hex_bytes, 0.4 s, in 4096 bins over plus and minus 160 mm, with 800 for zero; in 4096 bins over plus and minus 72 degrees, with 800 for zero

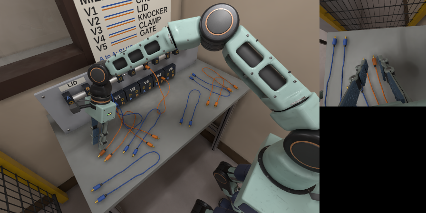R -258 538 329, -24 91 -33, -80 0 60, 30. Camera 1420, -3 72 69, 100 4 0

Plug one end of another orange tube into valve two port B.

7F980281A8097FF7F6C83
